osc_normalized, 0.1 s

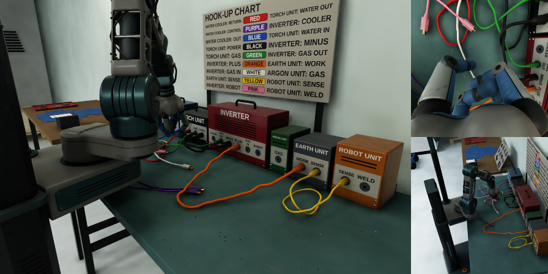R 406 15 120, 23 8 -97, 39 -92 1, 25, tips 0 -22 157, -12 0 129, 0 22 158, 23 0 97. Base. Camera -303 -678 391, 76 58 -28, 60 -80 -2

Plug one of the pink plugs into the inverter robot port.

[-0.005, 0.084, -0.007, 0.019, -0.039, -0.177, 0.69, 0.000, 0.000, 0.000, 0.000, 0.000, 0.000, 0.000, 0.000, 0.000, 0.000, 0.000, 0.000, 0.000, 0.000, 0.000]
